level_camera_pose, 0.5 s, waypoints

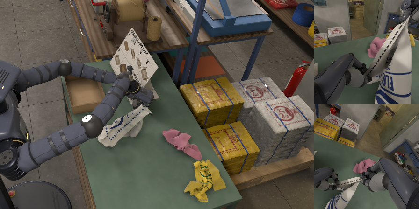R 68 1192 1153, 0 100 9, 100 -1 2, 0, tips 16 43 124, 27 51 126, 6 44 123, -10 43 56, -22 42 51. L 51 1353 1220, 10 77 -64, -99 0 -16, 0, tips 14 -38 125, 24 -47 125, 7 -49 126, -10 -40 61, -21 -40 55. Base. Camera 2270, 8 72 69, 99 -11 0
R517798538500600509600499502000t500500500i500500500m500500500r500500500l500500500 L513838555510577436401500484000t500500500i500500500m500500500r500500500l500500500 B500500500

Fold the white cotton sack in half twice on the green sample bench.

R518794528498599511599500517000t501520491i494487495m499494496l501499501 L511826554509584447402500483000t504472488i496510496m498513493r500499496l500499497
